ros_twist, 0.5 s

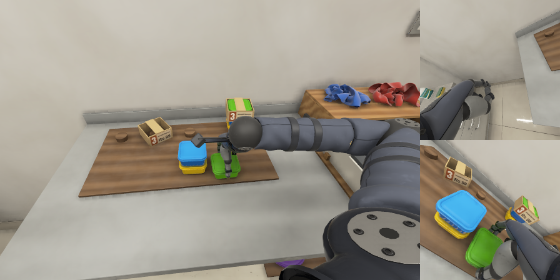R 451 -332 49, 0 0 -100, 89 -46 1, 83, tips 15 -2 124, 24 96 125, 6 97 125, -10 40 64, -21 39 57. L 529 332 216, -3 0 -100, -100 -2 3, 0, tips 33 -78 95, 28 -110 122, 5 -40 64, -10 -37 59, -22 -38 55. Base. Head -34 40. Camera 120 -48 502, 63 -43 -64, -56 -83 0

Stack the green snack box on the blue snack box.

right_twist: {linear: {x: -0.001, y: 0.001, z: 0.084}, angular: {x: 0.00, y: 0.00, z: 0.00}}
right_gripper: {position: 0.068}
right_thumb: {thumb_x: 0.000, thumb_y: 0.002, thumb_z: 0.000}
right_index: {index_x: 0.001, index_y: -0.002, index_z: 0.000}
right_middle: {middle_x: 0.000, middle_y: -0.004, middle_z: 0.000}
right_ring: {ring_x: 0.000, ring_y: 0.000, ring_z: -0.009}
right_little: {little_x: 0.000, little_y: 0.001, little_z: -0.005}
left_twist: {linear: {x: 0.000, y: 0.000, z: 0.000}, angular: {x: 0.00, y: 0.00, z: 0.00}}
left_gripper: {position: 0.000}
left_thumb: {thumb_x: 0.000, thumb_y: 0.000, thumb_z: 0.000}
left_index: {index_x: 0.000, index_y: 0.000, index_z: 0.000}
left_middle: {middle_x: 0.000, middle_y: 0.000, middle_z: 0.000}
left_ring: {ring_x: 0.000, ring_y: 0.000, ring_z: 0.000}
left_little: {little_x: 0.000, little_y: 0.000, little_z: 0.000}
cmd_vel: {linear: {x: 0.000, y: 0.000}, angular: {z: 0.000}}
head: {pan: 0.00, tilt: 0.00}
